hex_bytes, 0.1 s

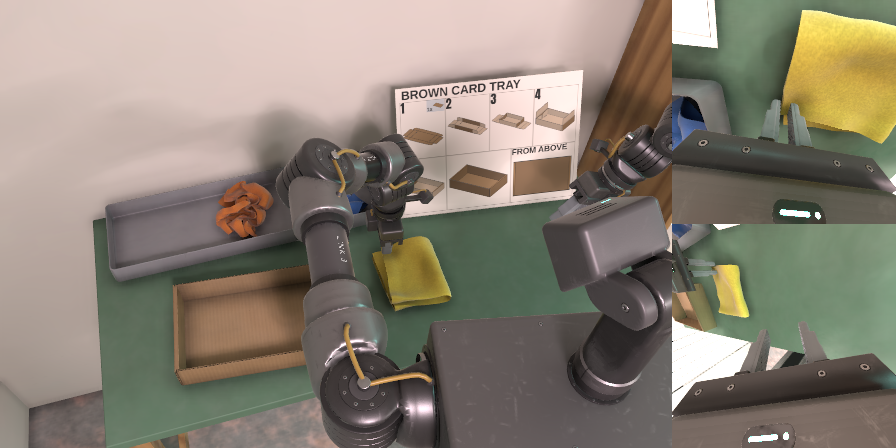R 440 1042 809, -50 86 -5, 81 49 33, 41. L 87 1176 844, 0 100 0, 12 0 -99, 12. Base. Camera 1203, -2 79 61, 100 2 0

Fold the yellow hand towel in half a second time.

800800800800800800A0F800809802800800800ECA800800800
